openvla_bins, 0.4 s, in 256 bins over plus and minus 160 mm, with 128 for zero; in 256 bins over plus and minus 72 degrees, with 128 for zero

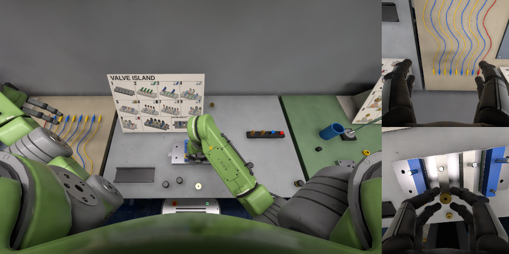R 33 122 691, 0 47 88, 100 8 -4, 17, tips 19 -16 147, 18 16 146, -18 17 147, -18 -16 147. L -574 -34 589, 0 47 88, -100 0 0, 126, tips 18 74 147, 18 -74 147, -18 -74 147, -18 74 147. Base. Head 0 62. Camera 757, 0 -47 -88

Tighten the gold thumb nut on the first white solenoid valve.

128 129 130 128 90 57 34 128 128 128 128 128 128 128 128 128 128 128 128 128 128 128 128 128 128 255 128 128 128 128 128 128 128 128 128 128 128 128 128 128 128 128 128
